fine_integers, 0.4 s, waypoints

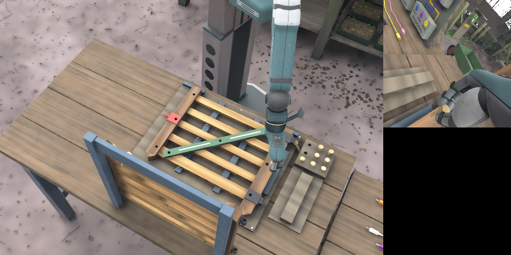R 522 -474 150, -1 1 -100, 68 -73 -1, 8, tips 15 36 123, 24 58 124, 6 61 124. Base. Camera 787 -1114 1397, -38 37 -85, 70 72 0
52173,-47411,15017,-29141,-11455,58,834,1530,3614,12308,2409,5817,12424,609,6080,12420,0,0,0

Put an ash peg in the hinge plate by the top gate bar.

52492,-56579,12033,-29699,-10301,96,0,1640,5165,11701,2174,4980,12147,621,5205,12048,-20,0,-4
